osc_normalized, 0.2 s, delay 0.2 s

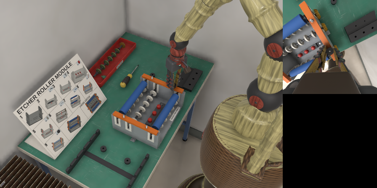R 431 -137 136, 0 0 -100, -46 -89 0, 27. Base. Camera 95 818 1232, 31 -57 -76, -88 -48 0

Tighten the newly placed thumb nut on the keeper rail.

[0.000, 0.000, 0.000, 0.000, 0.000, 0.000, 0.73, 0.000, 0.000, 0.000]
